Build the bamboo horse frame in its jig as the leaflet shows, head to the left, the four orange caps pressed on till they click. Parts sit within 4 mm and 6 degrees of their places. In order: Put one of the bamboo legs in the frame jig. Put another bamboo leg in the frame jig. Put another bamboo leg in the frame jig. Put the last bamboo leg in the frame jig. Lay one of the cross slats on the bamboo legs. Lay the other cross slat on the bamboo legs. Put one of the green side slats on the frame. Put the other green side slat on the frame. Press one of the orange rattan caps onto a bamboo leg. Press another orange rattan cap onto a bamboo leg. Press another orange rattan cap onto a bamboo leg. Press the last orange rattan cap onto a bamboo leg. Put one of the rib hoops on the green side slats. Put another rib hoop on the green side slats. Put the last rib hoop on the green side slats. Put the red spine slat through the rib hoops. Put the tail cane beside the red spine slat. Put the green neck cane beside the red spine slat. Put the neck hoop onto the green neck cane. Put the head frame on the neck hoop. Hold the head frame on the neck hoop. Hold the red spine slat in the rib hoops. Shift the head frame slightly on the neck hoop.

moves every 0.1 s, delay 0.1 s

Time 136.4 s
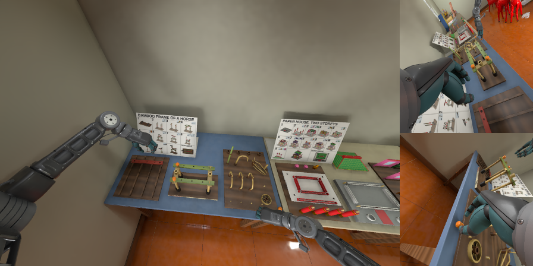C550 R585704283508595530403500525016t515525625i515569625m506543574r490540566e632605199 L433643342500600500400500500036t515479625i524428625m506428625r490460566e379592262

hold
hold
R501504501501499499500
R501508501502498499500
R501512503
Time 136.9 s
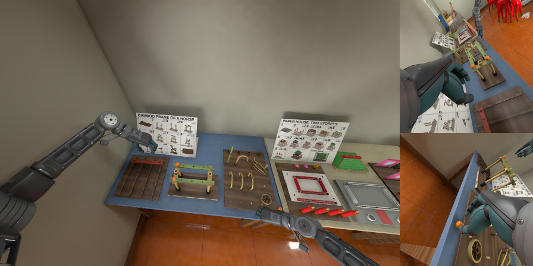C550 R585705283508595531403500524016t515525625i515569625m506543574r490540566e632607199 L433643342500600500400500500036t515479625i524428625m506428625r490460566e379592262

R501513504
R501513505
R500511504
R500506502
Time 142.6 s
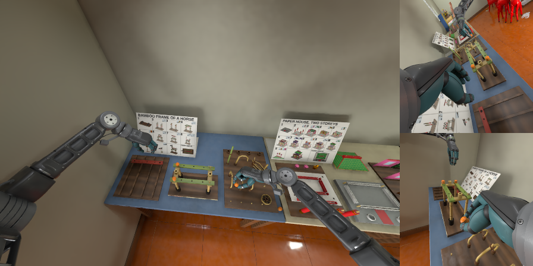C550 R546667312449583478436481575005t515532624i516561625m506544569r490542561e619618225 L433643342500600500400500500036t515479625i524428625m506428625r490460566e379592262

R479491516489508510500
R479491515489508510500
R479491515489508510500e488505513
R479491515490508510500e488504513
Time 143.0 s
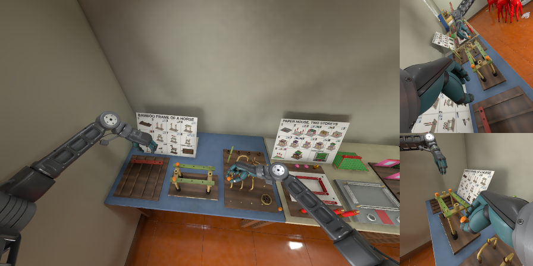C550 R537662318435571472447485584005t515532624i516561625m506544569r490542561e613621231 L433643342500600500400500500036t515479625i524428625m506428625r490460566e379592262

R479491516490508510500
R478491515489508510500
R478491515489509510500
R479491515489509510500
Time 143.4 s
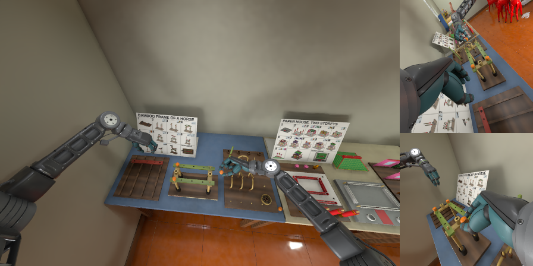C550 R529659324424558471458490590005t515532624i516561625m506544569r490542561e609622234 L433643342500600500400500500036t515479625i524428625m506428625r490460566e379592262

R479492514489508510500
R480493514489508510500
R482498512489508510500
R485503510490508509500
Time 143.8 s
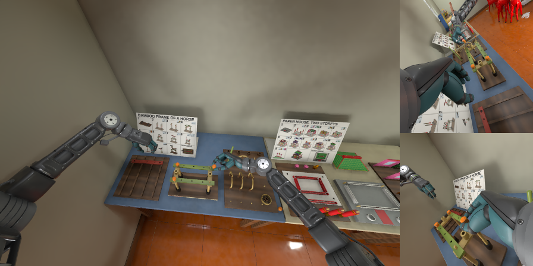C550 R520655330413542472469499595005t515532624i516561625m506544569r490542561e603625238 L433643342500600500400500500036t515479625i524428625m506428625r490460566e379592262

R487511507494505506500
R490516506
R495516504
R498511501
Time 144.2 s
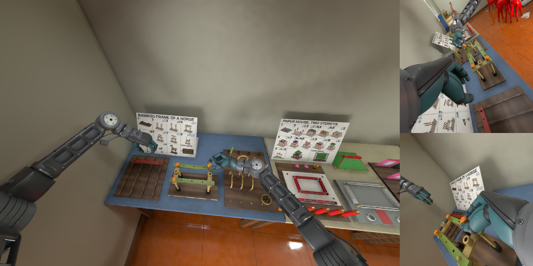C550 R515660333409533475474504597005t515532624i516561625m506544569r490542561e597628239 L433643342500600500400500500036t515479625i524428625m506428625r490460566e379592262

R500506500
R500504500
hold
hold
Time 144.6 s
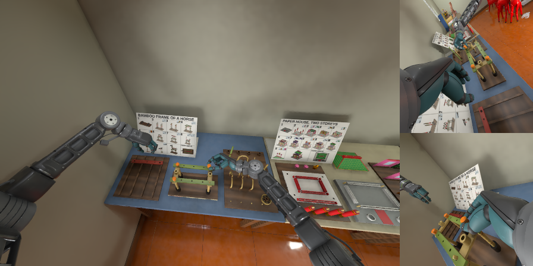C550 R515662333409533475475504597005t515532624i516561625m506544569r490542561e595630239 L433643342500600500400500500036t515479625i524428625m506428625r490460566e379592262

hold
R502500500
R503502501501500501500
R505503501502500501500
R504503501503500501500
R504503501503500501500
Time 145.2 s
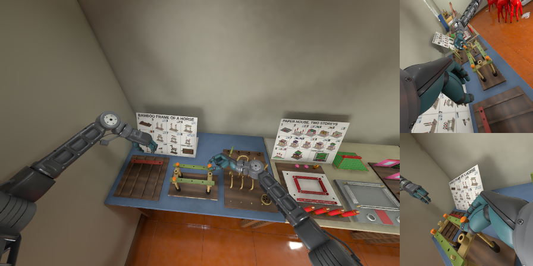C550 R516663333409533475475502597005t515532624i516561625m506544569r490542561e595630239 L433643342500600500400500500036t515479625i524428625m506428625r490460566e379592262

R502504501
R501504500501500501500
R500503500
R500504500
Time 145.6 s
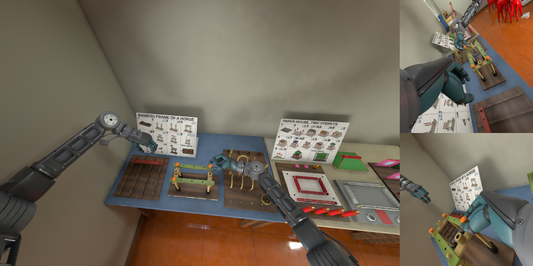C550 R517664334409533476475499597005t515532624i516561625m506544569r490542561e593631239 L433643342500600500400500500036t515479625i524428625m506428625r490460566e379592262

R500504500
R500504500
R500504500
R500505500
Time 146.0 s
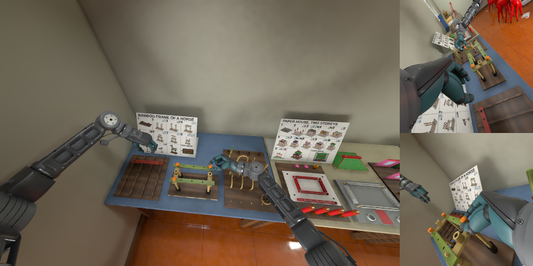C550 R517666334408533476475499597005t515532624i516561625m506544569r490542561e593632238 L433643342500600500400500500036t515479625i524428625m506428625r490460566e379592262

R500506500
R500505500
hold
R500502500
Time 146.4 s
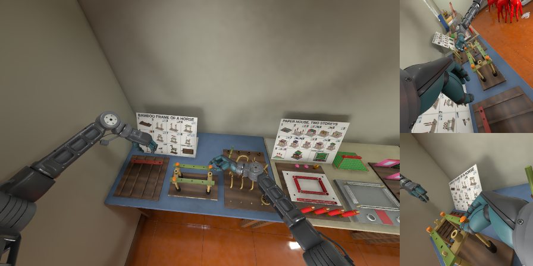C550 R517668334408533476475499597005t516532624i516561625m506544569r490542561e591632239 L433643342500600500400500500036t515479625i524428625m506428625r490460566e379592262

R500501500
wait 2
Rt499502500i500498500
Rt499500500i500499500
Rt500498500i500502500
Rt500496500i500504500
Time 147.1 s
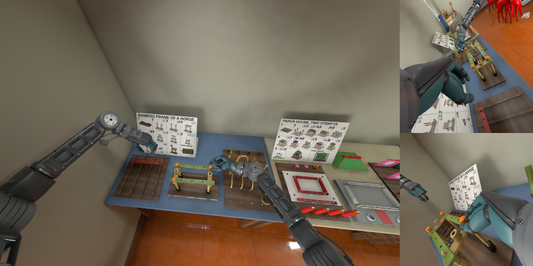C550 R517668334408533476475499597006t516532625i516561626m506544569r490542561e591632239 L433643342500600500400500500036t515479625i524428625m506428625r490460566e379592262

Rt500493500i500508500m500500502r500500501
Rt499493500r500499503
Rt499496500m500499503r500499504
Rt500499500m500499503r500499504
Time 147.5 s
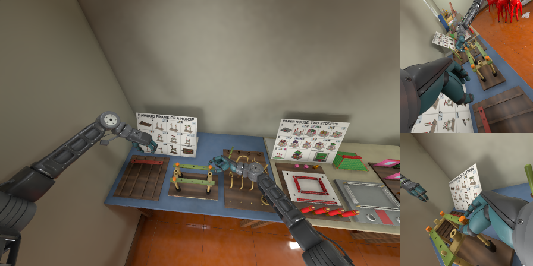C550 R517668334409533476475499597016t515525624i516568626m506544570r490541562e591632239 L433643342500600500400500500036t515479625i524428625m506428625r490460566e379592262

Rm500500502
Rm500500502
Rm500501502
hold
R503499501e504497502
R509497502
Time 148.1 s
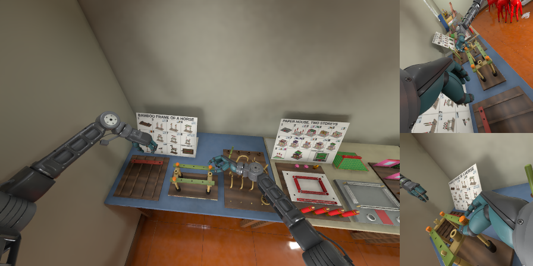C550 R517668334409533476475499597017t515525624i516570626m506543574r490540566e591632239 L433643342500600500400500500036t515479625i524428625m506428625r490460566e379592262

R517494504
R520491505
R521487506
R520483506
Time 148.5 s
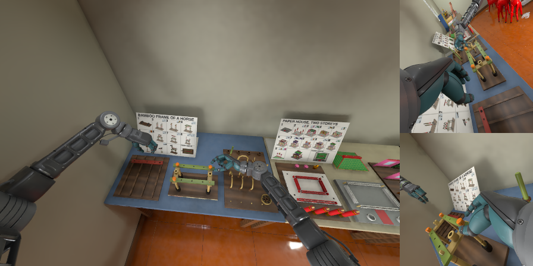C550 R523666335409533476475499597017t515525624i516570626m506544574r490540566e594630239 L433643342500600500400500500036t515479625i524428625m506428625r490460566e379592262

R517481505
R513482504
R508485502
R505490501
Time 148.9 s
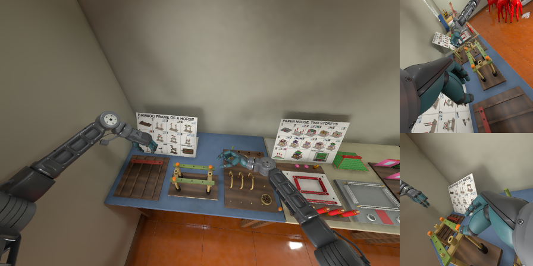C550 R530659337408533476475499597017t515525624i516570626m506544574r490540566e598628239 L433643342500600500400500500036t515479625i524428625m506428625r490460566e379592262

R502495500
R501497500
hold
hold
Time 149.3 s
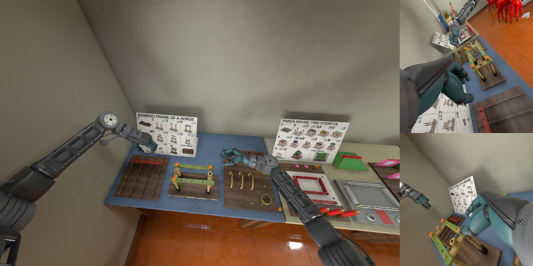C550 R531656337408533476475499597017t515525624i516570626m506544574r490540566e600627239 L433643342500600500400500500036t515479625i524428625m506428625r490460566e379592262

hold
Ri499500500
Rt500496501i500505501m500500504
Rt499485502i502515502m499501519
Rt500473500i505528500m498527543
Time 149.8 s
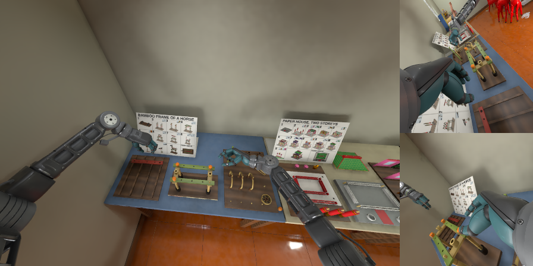C550 R531656337408533476475499597020t515523625i515572626m506543576r490540566e600626239 L433643342500600500400500500036t515479625i524428625m506428625r490460566e379592262

Rt500470498i505527498m497548546
Rt501476496i506521496m501559530
Rt500487497m502536509
Ri503505499m502521500
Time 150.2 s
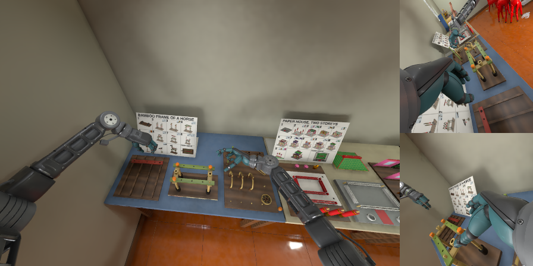C550 R531656337408533476475499597096t515490623i522604624m505599626r490540566e600626239 L433643342500600500400500500036t515479625i524428625m506428625r490460566e379592262

Rt500498500
hold
hold
R507503497500501497500t500511502i500495501m500494500
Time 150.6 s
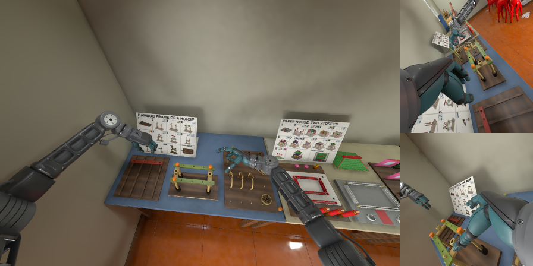C550 R531656337408533476475499597096t515487623i524606624m506606625r490540566e600626239 L433643342500600500400500500036t515479625i524428625m506428625r490460566e379592262

R515506492500503493500t500512501i500488501m500488500
R528512484499505488500t500512501i500487501m500488500e532488480
R537516478499507484500t500511500i500488500m500488500
R545519475499508481500t500512500i500489500m500488500
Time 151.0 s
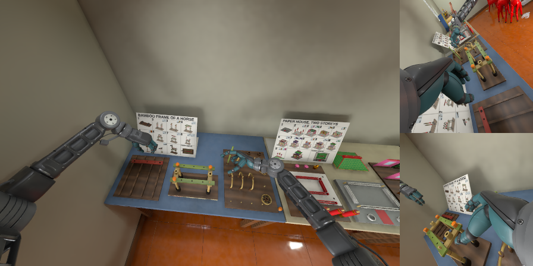C550 R539659333412543481480502598079t515500624i524593626m506595625r490540566e606624235 L433643342500600500400500500036t515479625i524428625m506428625r490460566e379592262

R547520473499509479500t500512500i500489500m500488500
R548521472499509478500t500511500i500489500m500488500
R549521472499509478500t500511500i500489500m500488500
R549521472499509478500t500510500i500488500m500488500
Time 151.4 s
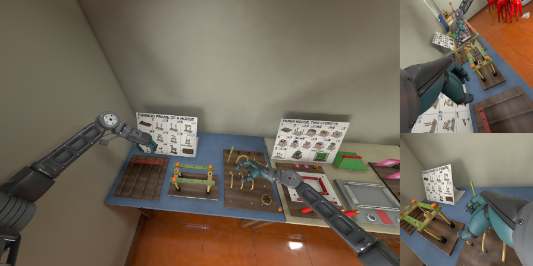C550 R557667321426567491494507600051t515514625i523580626m506580625r490540566e621613221 L432642340500600500400500501036t515479625i524428625m506428625r490460566e377591261

R548521473499510478500t500508500i500495500m500495500
R547521473499510478500t500502500i500495500m500495500
R547522473499510478500i500499500m501500500
R548522473499510478500t500503499i500496499m500497499
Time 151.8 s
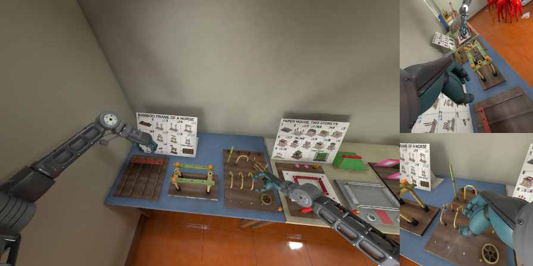C550 R580677308452588499512508599034t515522625i524571626m506571625r490540566e632599208 L432642340500600500400500501036t515479625i524428625m506428625r490460566e377591261

R548522473499510478500t500502500i500499500m500499500
R548522474499509478500t500504499i500498499m500498499
R547522474499509478500t500506499i500497500m500497500r500500497
R545523475499510478500t500500501i500501500m500500501r500500501
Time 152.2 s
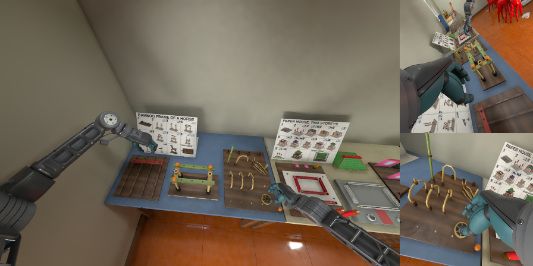C550 R597686299476597501525505597029t515524624i523569625m506569625r490540565e634596202 L432642340500600500400500501036t515479625i524428625m506428625r490460566e377591261

R540526477499509479500t500498501m500501501r500500501e500502494
R529529484500506486500
R517529491500503492500
R507523495
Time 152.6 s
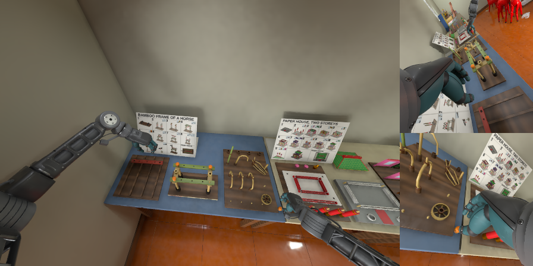C550 R613698290501600501536499593031t515524625i524570625m506570626r490540566e634597199 L432642340500600500400500501036t515479625i524428625m506428625r490460566e377591261

R502514498
R501506500
R501503500
hold
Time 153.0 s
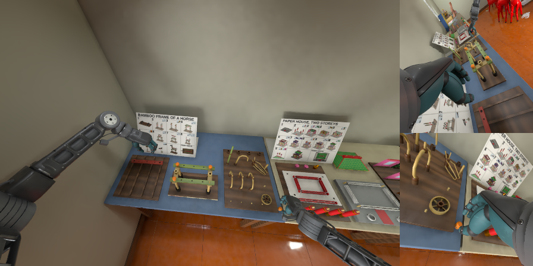C550 R614701290502600501536498593031t515524625i524570625m506570626r490540566e633600199 L432642340500600500400500501036t515479625i524428625m506428625r490460566e377591261

R499501500
hold
hold
hold
R499508499500500501500
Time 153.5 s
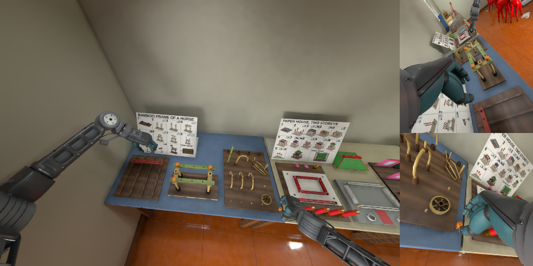C550 R614702290502600501536499593031t515524625i524570625m506570626r490540566e633600199 L432642340500600500400500501036t515479625i524428625m506428625r490460566e377591261

R499515498499499501500
R498519497499499501500
R499516499
R500510500
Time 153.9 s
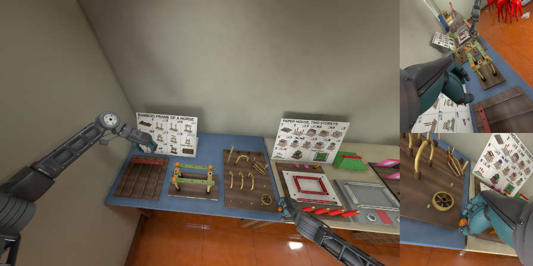C550 R613707289500600500535500594031t515524625i524570625m506570626r490540566e631603200 L432642340500600500400500501036t515479625i524428625m506428625r490460566e377591261

hold
hold
Rt500507500i500495500m500494500
hold
Rm500494500
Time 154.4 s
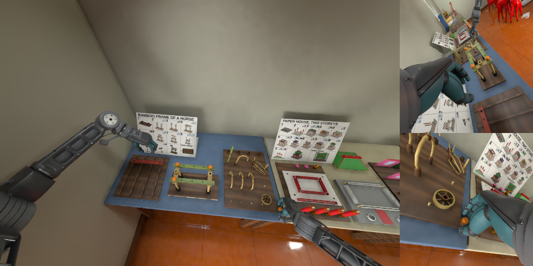C550 R613709289500600500535500594030t514524625i524569625m506569626r490540566e631605200 L432642340500600500400500501036t515479625i524428625m506428625r490460566e377591261

Rt501506500i500495500m500494500
Rt501505500i500495500m500494500
Rt501505500i500495500m500494500
Ri500495500
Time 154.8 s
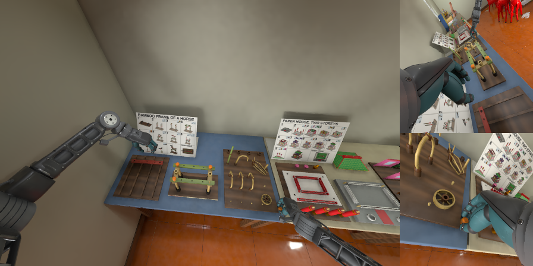C550 R613709289500600500535500594013t515532625i524562625m506560626r490540566e631605200 L432642340500600500400500501036t515479625i524428625m506428625r490460566e377591261

Rt500501499i500497500m500500499
Rt500507498i500498499m500497498r500500499
Rt501510497i499498499m500496498r500500497
Rt501508498
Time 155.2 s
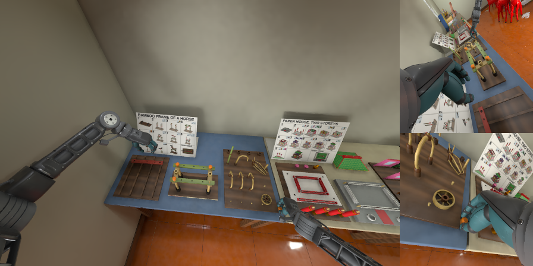C550 R613709289500600500535500594012t515532625i524560626m506560626r490540566e631605200 L432642340500600500400500501036t515479625i524428625m506428625r490460566e377591261

Rt500506499r500500497
Rt500505499r500500497
Rr500501498
Ri500498499m500497499r500501498
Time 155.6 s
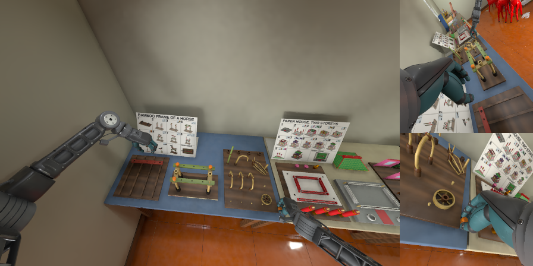C550 R613709289500600500535500594011t515533625i523561626m506559626r490540562e631605200 L432642340500600500400500501036t515479625i524428625m506428625r490460566e377591261

hold
R500496500
R500487500
R495475502500499500500
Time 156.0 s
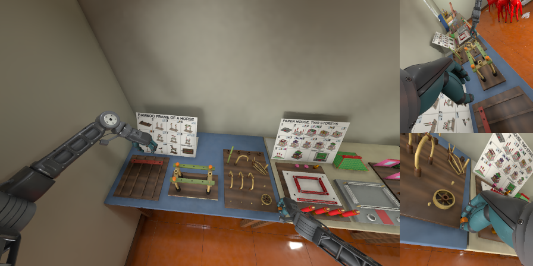C550 R613709289500600500535500594012t515533625i524561625m507559626r490541560e631604200 L432642340500600500400500501036t515479625i524428625m506428625r490460566e377591261

R487464504500496500500
R473461506500492500500
R460466508500488500500
R451472510500485501500
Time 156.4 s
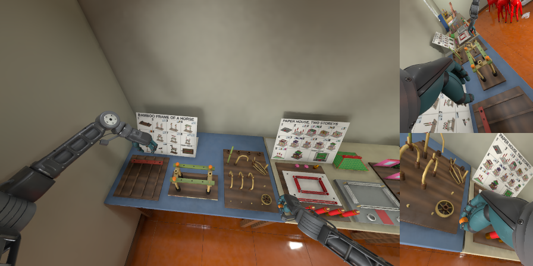C550 R608696290501600500530499595012t515533625i524561625m507559626r490541560e633598199 L432642340500600500400500501036t515479625i524428625m506428625r490460566e377591261

R447474512500484501500
R448475512500484500500
R447475512500485500500e494509517
R447476511500485501500e493509520
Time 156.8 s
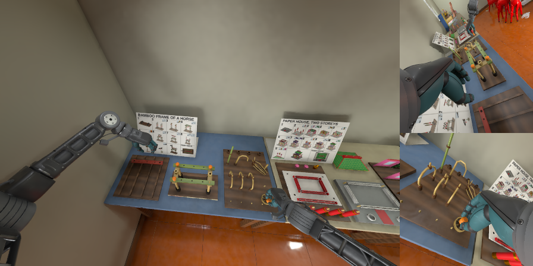C550 R585684295500600500507500600012t515533625i524561625m507559626r490541560e632600204 L432642340500600500400500501036t515479625i524428625m506428625r490460566e377591261

R447475512500484501500
R448475511500484501500
R448474512500484500500
R447475511500485500500
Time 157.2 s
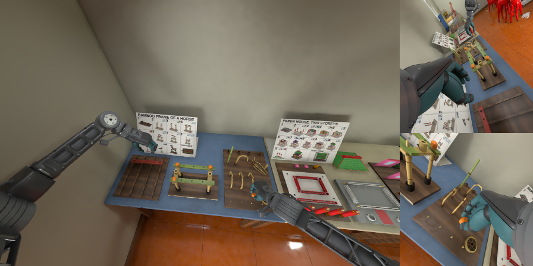C550 R564674300499600500485499599012t515533625i524561625m507559626r490541560e628605213 L432642340500600500400500501036t515479625i524428625m506428625r490460566e377591261

R447476511500485501500
R447476511500484501500
R448475512500484500500
R448475512500484500500e476506537
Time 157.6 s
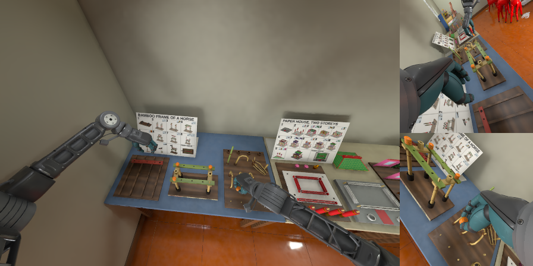C550 R542665304499600500464500593012t515533625i524561625m507559626r490541560e620611226 L432642340500600500400500501036t515479625i524428625m506428625r490460566e377591261

R448475511500485501500e474503538
R449477511500484501500
R449480511500484500500
R457491509500487500500
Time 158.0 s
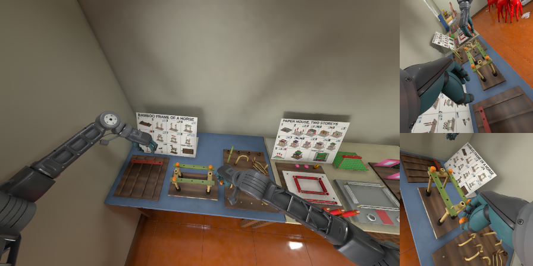C550 R524656309499600500447499585012t515533625i524561625m507559626r490541560e612612237 L432642340500600500400500501036t515479625i524428625m506428625r490460566e377591261

R471507506500492500500
R486516502
R495515500
R498509500501499501500
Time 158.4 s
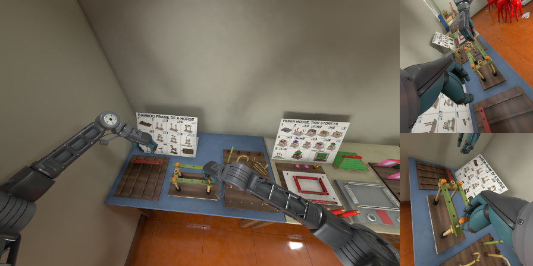C550 R511657311499600499437500577012t515533625i524561625m507559626r490541560e603614245 L432642340500600500400500501036t515479625i524428625m506428625r490460566e377591261

hold
R501502501500500500500
hold
R500500500
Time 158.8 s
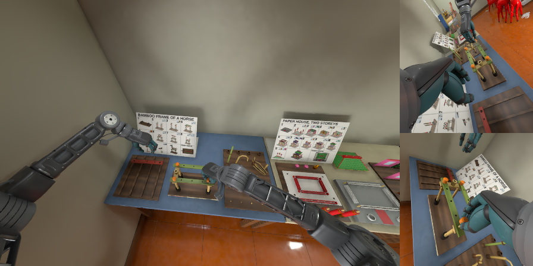C550 R510659312499600500436499577012t515533625i524561625m507559626r490541560e602615245 L432642340500600500400500501036t515479625i524428625m506428625r490460566e377591261

hold
hold
hold
R502501500
R504502499500500499500
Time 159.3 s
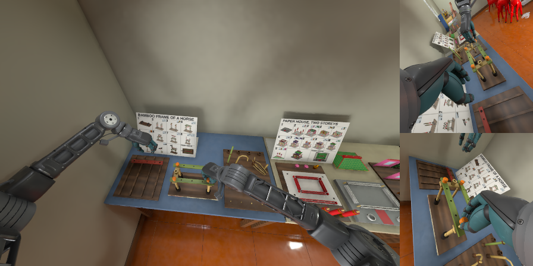C550 R510659312499600500436499577012t515533625i524561625m507559626r490541560e603615245 L432642340500600500400500501036t515479625i524428625m506428625r490460566e377591261

R505503499
R504503499
R502503499
R500504500
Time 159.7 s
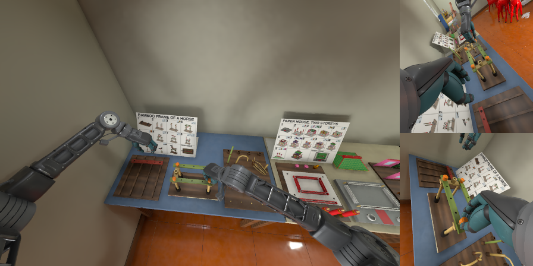C550 R512660311500600500436500577012t515533625i524561625m507559626r490541560e603615244 L432642340500600500400500501036t515479625i524428625m506428625r490460566e377591261

R499504500
R500504500
R500504500
R500505500
